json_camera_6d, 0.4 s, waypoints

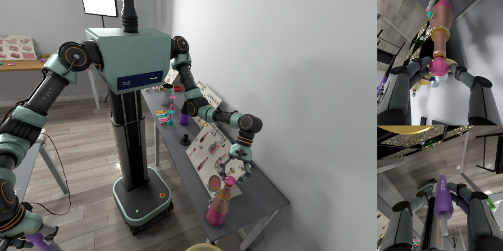R -423 322 489, -11 74 66, -98 2 -19, 27, tips 0 -22 146, 12 21 147, -12 22 147. L 173 216 697, -30 95 9, 91 31 -27, 37, tips 0 27 145, 12 -24 147, -12 -29 147. Base. Camera 899, 10 -79 -60
{"right": {"position": [-0.423, 0.322, 0.489], "rotation": [0.152, 0.673, -0.724, -0.982, 0.018, -0.189], "gripper": 0.027, "thumb": [0.000, -0.022, 0.146], "index": [0.012, 0.021, 0.147], "middle": [-0.012, 0.022, 0.147]}, "left": {"position": [0.173, 0.216, 0.697], "rotation": [0.281, -0.002, 0.960, 0.912, 0.311, -0.267], "gripper": 0.037, "thumb": [0.000, 0.027, 0.145], "index": [0.012, -0.024, 0.147], "middle": [-0.012, -0.029, 0.147]}, "base": [0.000, 0.000, 0.000]}

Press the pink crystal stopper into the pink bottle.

{"right": {"position": [-0.423, 0.322, 0.489], "rotation": [0.152, 0.673, -0.724, -0.982, 0.018, -0.189], "gripper": 0.011, "thumb": [0.000, -0.017, 0.145], "index": [0.012, 0.016, 0.146], "middle": [-0.012, 0.015, 0.145]}, "left": {"position": [0.174, 0.216, 0.697], "rotation": [0.280, -0.003, 0.960, 0.912, 0.312, -0.265], "gripper": 0.064, "thumb": [0.000, 0.041, 0.145], "index": [0.012, -0.040, 0.146], "middle": [-0.012, -0.040, 0.147]}, "base": [0.000, 0.000, 0.000]}
